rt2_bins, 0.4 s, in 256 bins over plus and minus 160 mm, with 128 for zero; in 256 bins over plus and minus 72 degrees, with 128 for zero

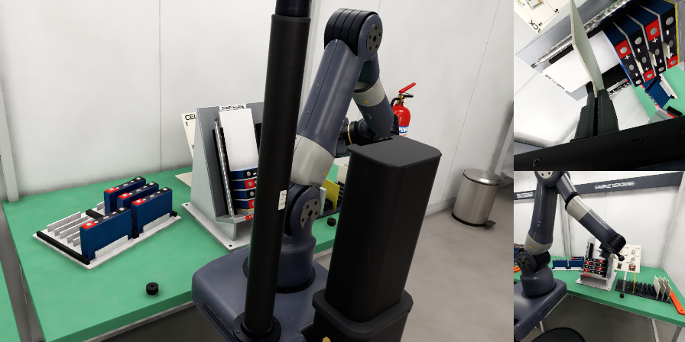R 308 -289 308, 82 42 -39, -51 24 -82, 2. Base. Camera -506 548 704, 71 -58 -40, -60 -80 8

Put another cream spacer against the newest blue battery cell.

0 137 185 107 115 119 145 254 128 128 128
